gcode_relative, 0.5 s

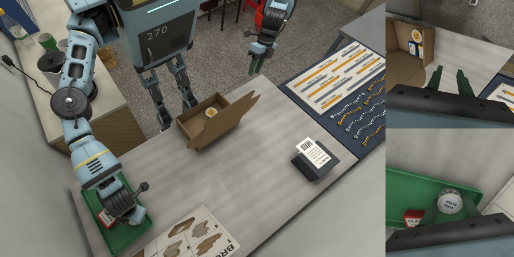R 610 -489 23, 8 -12 -99, 84 55 0, 54. L 412 237 170, 18 -30 -94, 1 95 -31, 35. Base. Camera 785 -320 816, -40 24 -88, 56 83 -3

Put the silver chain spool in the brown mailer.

T1 G91 G1 X-30.8 Y46.4 Z70.7 A-0.2 B-0.2 C8.6 S43.7
